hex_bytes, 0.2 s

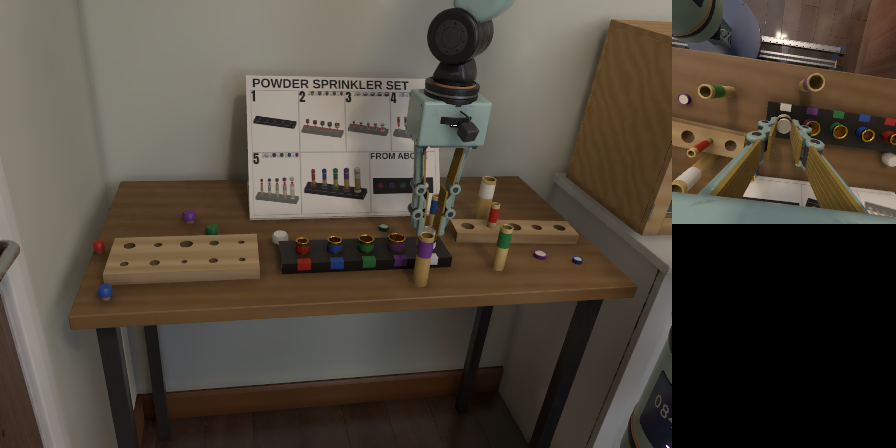R 207 489 915, 0 100 0, -99 0 -17, 26. Base. Camera 1368, 3 48 87, 100 -6 0

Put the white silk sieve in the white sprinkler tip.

7F67F881B800800800FFF800800800
